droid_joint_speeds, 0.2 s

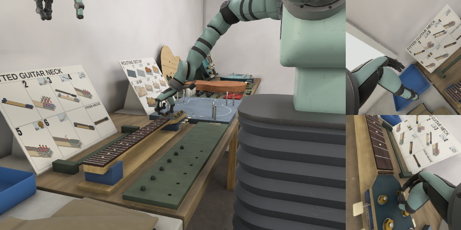R joints 79 62 -123 89 13 -1 87, 489 -286 49, 0 0 -100, 81 59 0, 3, tips 13 26 91, 16 47 92, 5 37 53. L joints 78 76 -54 110 102 -94 82, 501 254 389, 0 0 -100, -100 0 0, 70, tips 12 2 105, 18 -80 105, 3 -81 105. Torso joints 383. Base. Camera 77 774 329, 32 -92 -24, -94 -33 0

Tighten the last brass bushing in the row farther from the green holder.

[-0.07, 0.05, 0.14, 0.25, 0.42, -0.74, 0.40, 1.00, 0.000, 0.000, 0.000, 0.000, 0.000, 0.000, 0.000, 0.000, 0.000, 0.00, 0.00, 0.00, 0.00, 0.00, 0.00, 0.00, 0.13, 0.000, 0.000, 0.000, 0.000, 0.000, 0.000, 0.000, 0.000, 0.000, 0.000, 0.000, 0.000, 0.00]
